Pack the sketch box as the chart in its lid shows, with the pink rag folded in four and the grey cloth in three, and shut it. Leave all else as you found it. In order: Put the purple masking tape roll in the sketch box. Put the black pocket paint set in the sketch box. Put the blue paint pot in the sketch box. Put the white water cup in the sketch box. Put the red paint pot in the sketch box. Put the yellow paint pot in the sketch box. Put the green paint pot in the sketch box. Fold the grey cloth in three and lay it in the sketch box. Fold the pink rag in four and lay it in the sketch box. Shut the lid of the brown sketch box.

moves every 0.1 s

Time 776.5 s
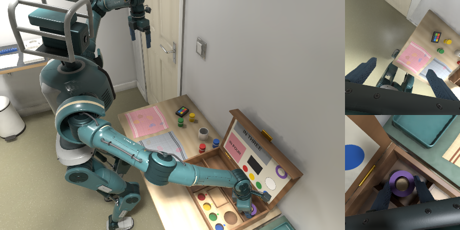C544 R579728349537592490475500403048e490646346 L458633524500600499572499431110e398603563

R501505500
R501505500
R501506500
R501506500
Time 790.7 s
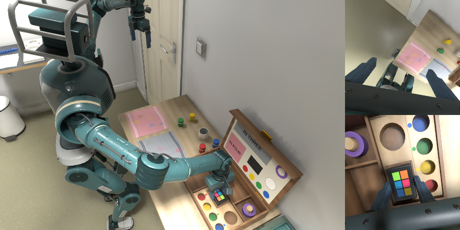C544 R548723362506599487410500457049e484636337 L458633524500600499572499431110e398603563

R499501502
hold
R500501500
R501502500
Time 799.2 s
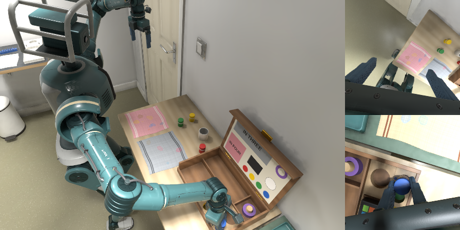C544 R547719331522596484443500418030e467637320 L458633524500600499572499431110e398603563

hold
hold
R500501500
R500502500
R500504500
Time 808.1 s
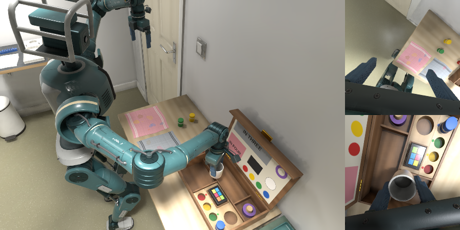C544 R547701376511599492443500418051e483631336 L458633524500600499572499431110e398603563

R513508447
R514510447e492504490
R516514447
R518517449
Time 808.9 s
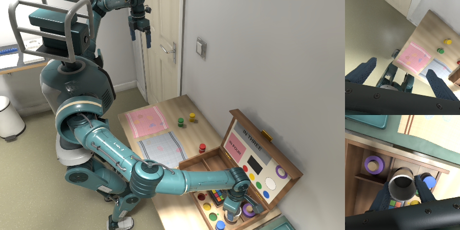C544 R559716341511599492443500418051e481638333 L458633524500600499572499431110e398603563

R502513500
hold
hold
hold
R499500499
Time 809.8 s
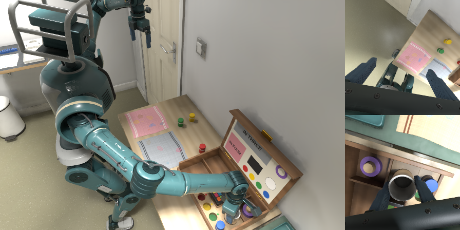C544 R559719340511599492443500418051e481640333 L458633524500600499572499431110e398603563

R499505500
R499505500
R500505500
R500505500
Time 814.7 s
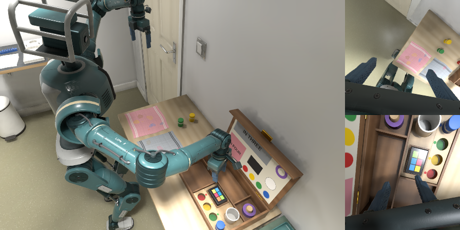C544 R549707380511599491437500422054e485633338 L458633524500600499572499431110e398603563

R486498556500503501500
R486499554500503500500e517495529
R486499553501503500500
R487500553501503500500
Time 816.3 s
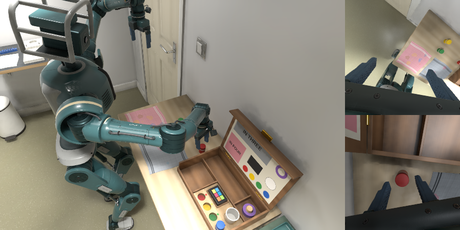C544 R538721427510599490430500429054e499639370 L458633524500600499572499431110e398603563

R501524498
R500515499
hold
hold
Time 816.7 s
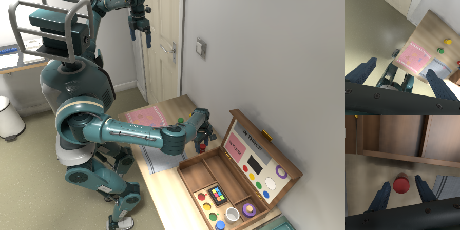C544 R538727426510599490430500429054e499642370 L458633524500600499572499431110e398603563

R500500499500501500464
hold
hold
hold
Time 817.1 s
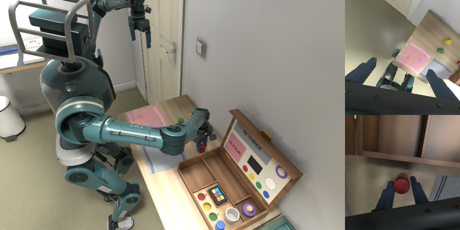C544 R538727426510599490429500429032e499642370 L458633524500600499572499431110e398603563

hold
hold
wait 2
R500487500e500491498
R500473499e500484495
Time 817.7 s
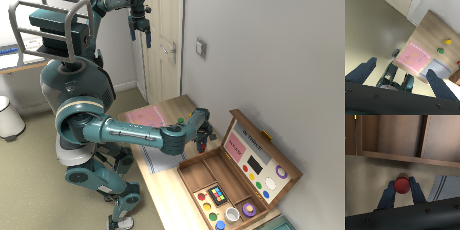C544 R538725426510599490429500429030e499641370 L458633524500600499572499431110e398603563

R500460493e497477487
R499454485e494475479
R498453474e490476470
R496458465e486479464
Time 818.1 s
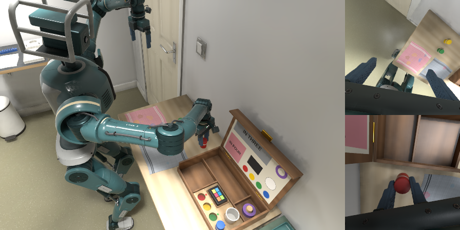C544 R537706420510599490429500429030e496631361 L458633524500600499572499431110e398603563

R494469457
R493478451
R494487446
R494494444
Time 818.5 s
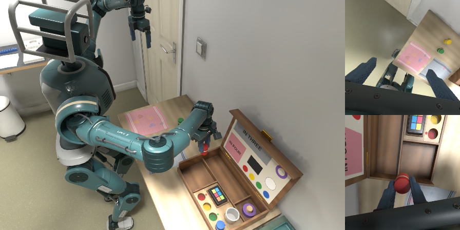C544 R535696400510599491429501429030e488627343 L458633524500600499572499431110e398603563

R494502443
R495508444
R494515447
R493522451
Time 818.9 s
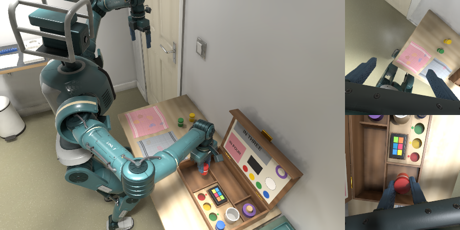C544 R532699376510599491429500429030e475631327 L458633524500600499572499431110e398603563

R495533459e480511482
R497541469e488509490
R499539482500500500500e497508497
R499531493e502508501
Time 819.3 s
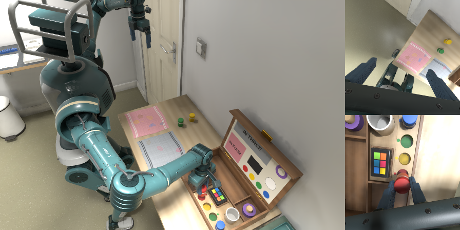C544 R531714362509599490429500429030e469636322 L458633524500600499572499431110e398603563

R500516498e503504502
R500505500e501501501
Re500499500
hold
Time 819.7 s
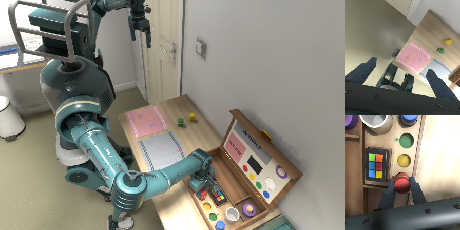C544 R531719362510599491429500429030e470637323 L458633524500600499572499431110e398603563

hold
R500501501
R501502502
R501503502
R501505501
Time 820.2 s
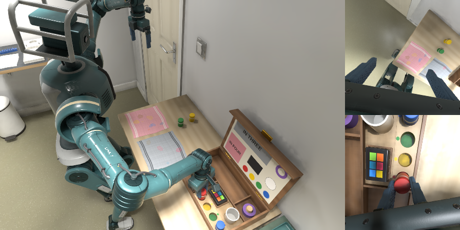C544 R531719362510599491429500429030e471637323 L458633524500600499572499431110e398603563

R501506500
R500505500
R500505501
R501505501
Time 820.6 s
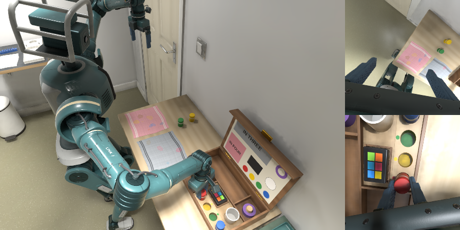C544 R531722363510599490429500429030e472637324 L458633524500600499572499431110e398603563

R501505501
R500505501
R500506500
R500505500
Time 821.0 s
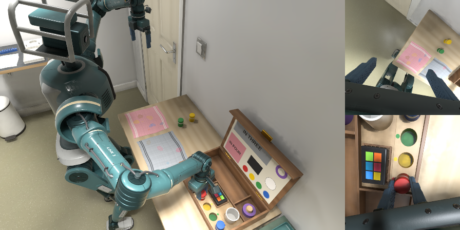C544 R531724363510599490429500429030e472638325 L458633524500600499572499431110e398603563

R500503500
hold
hold
R500500500
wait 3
R500500500500500500515
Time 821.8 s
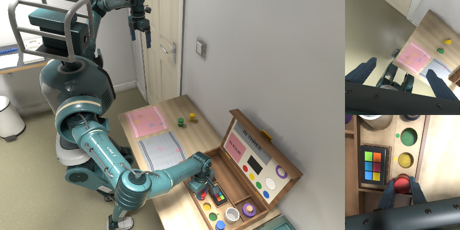C544 R531725363510599490429500429030e472638325 L458633524500600499572499431110e398603563

R500500500500500500507
hold
hold
R500496500
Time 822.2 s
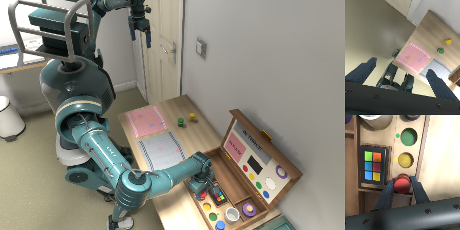C544 R531724363510599490429500429037e472638325 L458633524500600499572499431110e398603563

R499487500
R499480504
R499479512
R500482523500499500517
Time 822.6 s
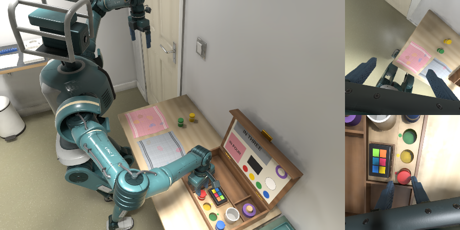C544 R531717366510599491430500429037e471636324 L458633524500600499572499431110e398603563

R498487538500498500500
R497490548500498500500
R497491553500498500500e527492528
R497492554500498501500
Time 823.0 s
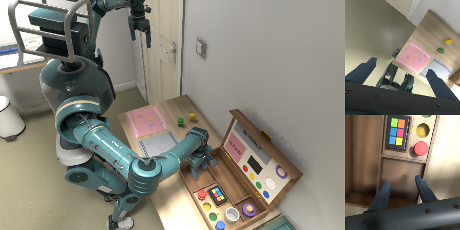C544 R530712386510599491432500427054e480634332 L458633524500600499572499431110e398603563

R498493554500498500500
R499495553500497500500
R500494553
R499494552501498500500
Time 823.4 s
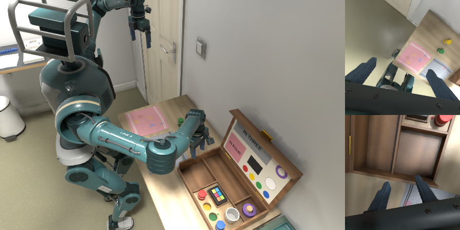C544 R530709409510599491434500425054e491633347 L458633524500600499572499431110e398603563

R498495552501498500500e518495541
R498496552500497500500e516497543
R498496553500497500500e514501545
R497498554500498500500e511502546
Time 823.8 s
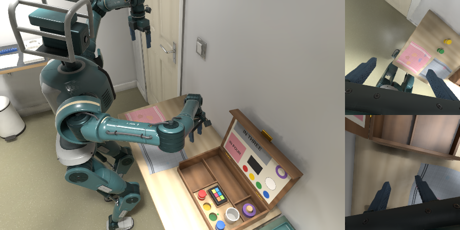C544 R528708432510599491437499422054e498632366 L458633524500600499572499431110e398603563

R496498554500498500500e508501548
R496498554500498500500
R498499554501497500500
R499502555501497500500
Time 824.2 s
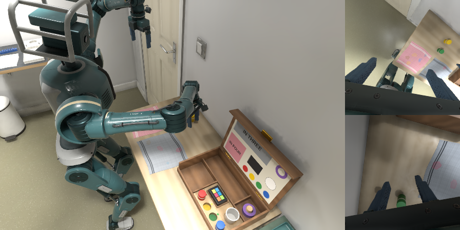C544 R527707455510599491440499420054e500633387 L458633524500600499572499431110e398603563

R500504554
R501506553500498499500
R502509553500497499500
R502514547
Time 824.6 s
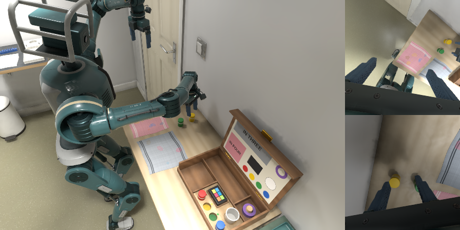C544 R527711478510599491442499418054e496639411 L458633524500600499572499431110e398603563

R502518532501498499500
R503517516
R503510505
hold
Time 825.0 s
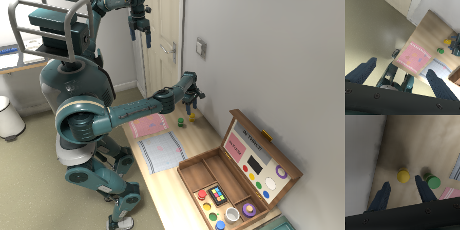C544 R528716484511599492443500418054e490644422 L458633524500600499572499431110e398603563

hold
hold
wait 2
R501500500
hold
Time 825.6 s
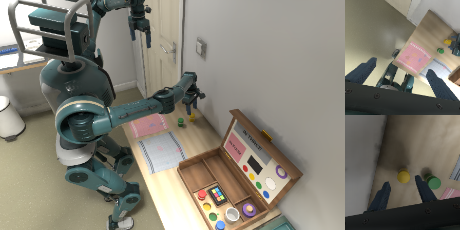C544 R528716484511599492443500418054e490644422 L458633524500600499572499431110e398603563

hold
R501511499
R502521498
R501526497
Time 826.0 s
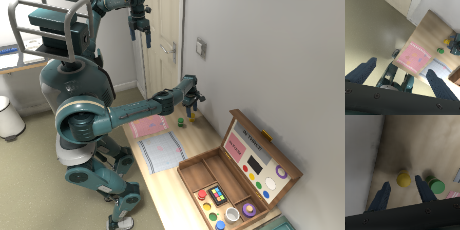C544 R529722484511599492443500418054e490647422 L458633524500600499572499431110e398603563

R500524497
R500515499
R500505500
hold
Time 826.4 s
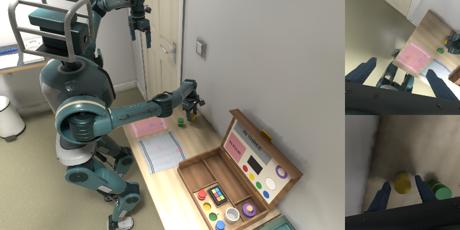C544 R529727483511599492443500418054e489651423 L458633524500600499572499431110e398603563

R500500500500500500464
hold
hold
hold
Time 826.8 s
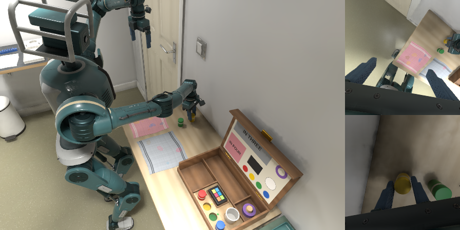C544 R529727483511599492443500418032e489651423 L458633524500600499572499431110e398603563

hold
hold
hold
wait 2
R500492496
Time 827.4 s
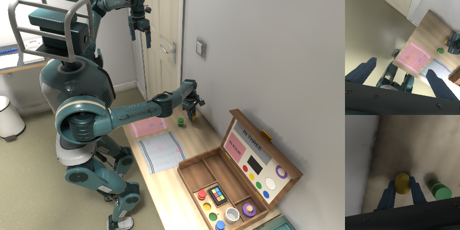C544 R529727483511599492443500418030e489651423 L458633524500600499572499431110e398603563

R500484489
R502479474
R502478461
R503479452
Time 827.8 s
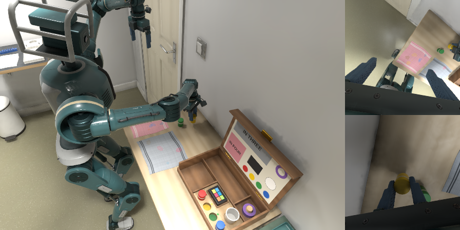C544 R529718471512599493443501418030e496644410 L458633524500600499572499431110e398603563

R503481449
R503482448
R503482447
R502484447e500482448
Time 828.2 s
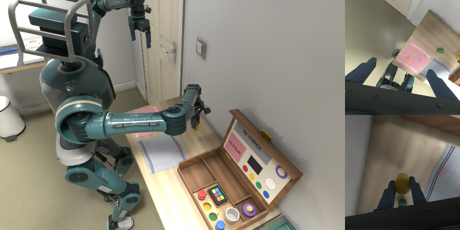C544 R531710449512599493443501418030e500636387 L458633524500600499572499431110e398603563

R501485447
R502486446
R503487445
R503488446
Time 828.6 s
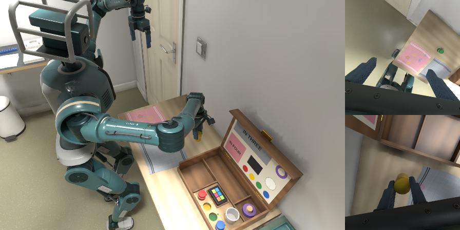C544 R531705426512599493443501418030e497631365 L458633524500600499572499431110e398603563

R504487447
R504488446
R503490445e479495459
R503491446
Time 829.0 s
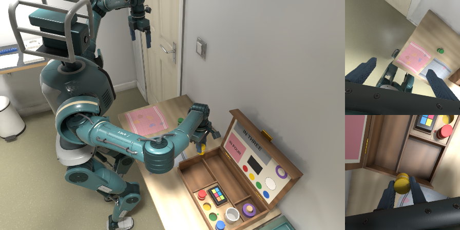C544 R533700403511599493443500418030e489629346 L458633524500600499572499431110e398603563

R504492446
R503496446
R503498446
R503501446
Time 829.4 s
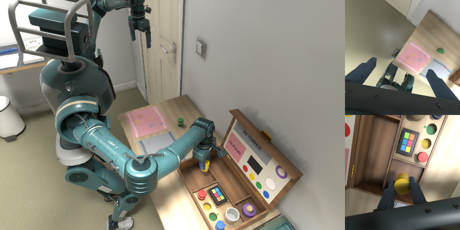C544 R534698380511599493443500418030e478630331 L458633524500600499572499431110e398603563

R503504446
R502511448
R502520451
R502531460e488507491
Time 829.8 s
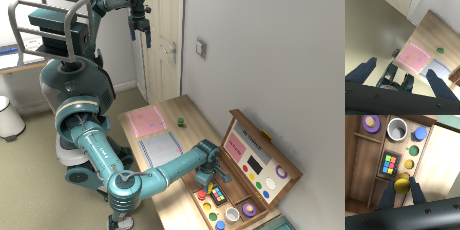C544 R535705358511599492443500418030e468634321 L458633524500600499572499431110e398603563

R502539471
R501537484
R500530494
R500516499
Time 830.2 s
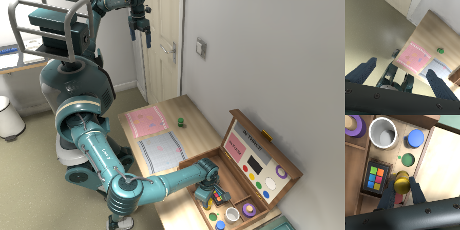C544 R536719352511599492443500418030e468637321 L458633524500600499572499431110e398603563

R500505500
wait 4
R500499501
hold
hold
hold
R500501500
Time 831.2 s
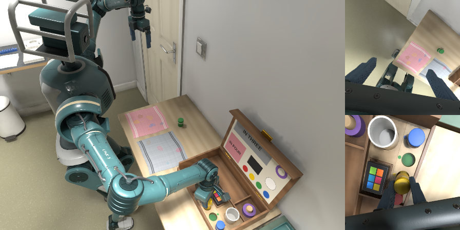C544 R536719352511599492443500418030e468637321 L458633524500600499572499431110e398603563

R500501499
R501503499
R501504499
R501505500
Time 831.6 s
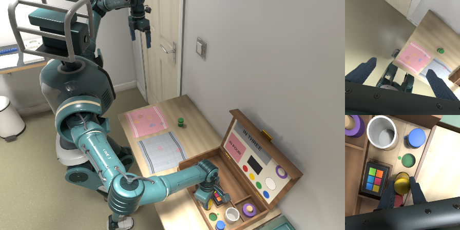C544 R536720352511599492443500418030e468638321 L458633524500600499572499431110e398603563

R501505500
R500506500
R500506499
R500505499
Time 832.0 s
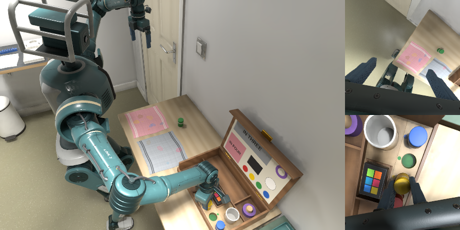C544 R536723352511599492443500418030e469638322 L458633524500600499572499431110e398603563

R500505499
R500505500
R500506500
R500504500
